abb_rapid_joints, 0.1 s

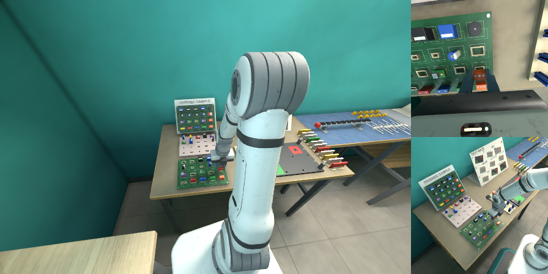R joints 13 14 136 0 30 -2, 403 -77 858, 0 0 -100, -18 -98 0, 25. Torso joints 431. Camera 4 126 1470, 71 -21 -67, -29 -96 0
MoveAbsJ [12.7,13.7,135.8,0.1,30.5,-2.5], vmax, fine, tool0;
g_MoveTo 24.8;
Set_torso [431.1];

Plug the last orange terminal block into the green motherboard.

MoveAbsJ [12.7,14.9,136.0,0.2,29.3,-2.5], vmax, fine, tool0;
g_MoveTo 0.0;
